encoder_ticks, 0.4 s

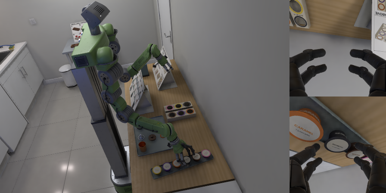R joints 37 -16 28 80 159 69 74, 447 -476 50, 41 -33 -85, 63 78 0, 76, tips 18 -46 147, 18 46 147, -18 46 147, -18 -45 147. L joints 6 -31 63 97 137 122 49, 498 246 292, 50 7 -86, -15 99 0, 46, tips 19 31 131, 18 -31 131, -18 -31 131, -18 31 131. Torso joints 827. Base. Camera 257 -1237 1203, -1 79 -61, 98 -11 -15
2464,1863,2361,2955,3862,2837,2889,76,18,-46,147,18,46,147,-18,46,147,-18,-45,147,2117,1698,2762,3152,3602,3442,2611,46,19,31,131,18,-31,131,-18,-31,131,-18,31,131,827,0,0,2048

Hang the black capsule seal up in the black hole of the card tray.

2464,1863,2362,2956,3862,2838,2889,55,18,-34,147,18,35,147,-18,34,147,-18,-34,147,2117,1698,2762,3152,3602,3442,2611,46,19,31,131,18,-31,131,-18,-31,131,-18,31,131,827,0,0,2048
